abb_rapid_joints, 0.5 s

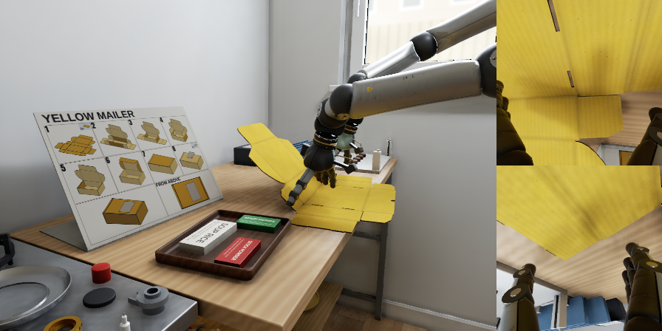R joints 66 31 -98 69 -54 -33 74, 643 -270 878, 32 -20 -92, 65 76 6, 126, tips 0 -76 145, 23 74 146, 0 74 147, -23 74 147. L joints 39 8 -28 51 -49 -55 -39, 675 98 872, 25 -15 -96, 33 94 -6, 126, tips 0 103 125, 23 -102 129, 0 -101 130, -23 -103 128. Torso joints 916. Base. Camera 550 1008 1138, 30 -93 -20, -95 -31 -1
T_ROB_R: MoveAbsJ [66.1,31.1,-97.8,68.8,-53.8,-32.6,73.9], vmax, fine, tool0;
T_ROB_R: g_MoveTo 126.1;
T_ROB_R: Set_thumb [0.0,-75.7,144.8];
T_ROB_R: Set_index [23.0,74.4,146.4];
T_ROB_R: Set_middle [0.0,73.7,146.7];
T_ROB_R: Set_ring [-23.0,74.2,146.7];
T_ROB_L: MoveAbsJ [39.1,7.6,-28.4,51.0,-48.7,-55.2,-38.9], vmax, fine, tool0;
T_ROB_L: g_MoveTo 126.1;
T_ROB_L: Set_thumb [0.0,102.8,125.0];
T_ROB_L: Set_index [23.0,-101.5,129.1];
T_ROB_L: Set_middle [0.0,-100.8,129.6];
T_ROB_L: Set_ring [-23.0,-102.5,128.4];
Set_torso [916.0];
Set_base [0.0,0.0,0.0];

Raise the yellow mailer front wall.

T_ROB_R: MoveAbsJ [64.4,29.5,-98.4,65.8,-50.8,-32.3,72.1], vmax, fine, tool0;
T_ROB_R: Set_thumb [0.0,-75.9,144.7];
T_ROB_R: Set_index [23.0,73.8,146.4];
T_ROB_R: Set_middle [0.0,73.6,146.8];
T_ROB_R: Set_ring [-23.0,73.8,146.4];
T_ROB_L: MoveAbsJ [40.2,6.8,-30.2,45.6,-44.6,-51.8,-42.5], vmax, fine, tool0;
T_ROB_L: Set_thumb [0.0,102.7,125.1];
T_ROB_L: Set_index [23.0,-103.4,128.3];
T_ROB_L: Set_middle [0.0,-102.3,128.2];
T_ROB_L: Set_ring [-23.0,-102.4,127.9];
Set_base [-0.1,0.1,0.0];
